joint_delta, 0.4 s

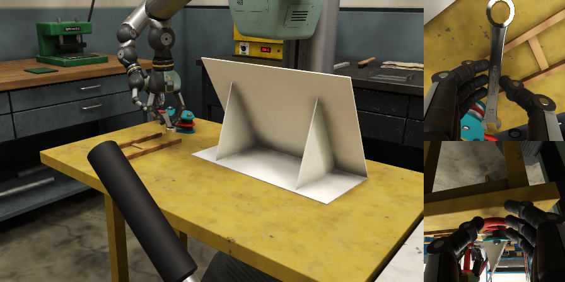R joints 79 71 -115 106 -42 28 -69, 379 -256 899, -15 66 -73, -98 -22 1, 28, tips 0 -23 144, 23 22 146, 0 22 146, -23 22 146. L joints 93 16 -112 106 -69 0 -17, 437 42 936, -4 0 -100, 96 -27 -4, 13, tips 0 15 144, 23 -15 146, 0 -16 146, -23 -16 146. Torso joints 826. Base. Camera 864 1139 1263, -44 -84 -32, -89 46 0

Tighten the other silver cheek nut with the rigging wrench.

R499499500499501500500501t500500500i500499500m500500500r500500500 L512516480532509504390487t500490496i500506498m500506498r500506498
